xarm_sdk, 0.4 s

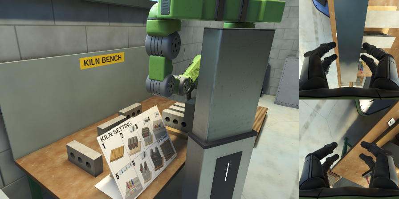R 274 -412 124, 0 0 -100, 31 95 0, 57, tips 19 -36 146, 18 37 146, -18 36 147, -18 -37 146. L 328 -192 216, 0 1 -100, 86 51 1, 65, tips 18 41 146, 18 -40 146, -18 -41 146, -18 41 146. Base. Camera -663 587 681, 85 -39 -35, -40 -91 3
right.set_servo_cartesian([273.6, -411.8, 124.3, 179.8, 0.2, 161.7])
right.set_gripper_position(382)
right.move_thumb(18.7, -36.1, 146.1)
right.move_index(18.4, 36.5, 146.4)
right.move_middle(-18.4, 36.1, 146.7)
right.move_ring(-18.4, -36.6, 146.3)
left.set_servo_cartesian([327.5, -192.4, 216.1, 179.7, -0.3, 120.8])
left.set_gripper_position(439)
left.move_thumb(18.5, 40.9, 146.2)
left.move_index(18.4, -40.3, 145.9)
left.move_middle(-18.4, -40.6, 146.2)
left.move_ring(-18.4, 40.7, 146.5)
base.move(0.0, 0.0, 0.0)

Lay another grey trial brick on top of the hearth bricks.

right.set_servo_cartesian([273.5, -411.5, 124.7, 179.9, 0.3, 161.7])
right.move_index(18.4, 36.8, 146.4)
right.move_middle(-18.4, 36.4, 146.7)
right.move_ring(-18.4, -37.3, 146.3)
left.set_servo_cartesian([345.9, -170.8, 260.2, 179.7, -0.3, 120.8])
left.set_gripper_position(444)
left.move_thumb(18.5, 40.7, 146.2)
left.move_index(18.4, -41.3, 146.9)
left.move_middle(-18.4, -41.6, 146.2)
left.move_ring(-18.4, 40.9, 146.5)
base.move(0.0, 0.1, 0.0)
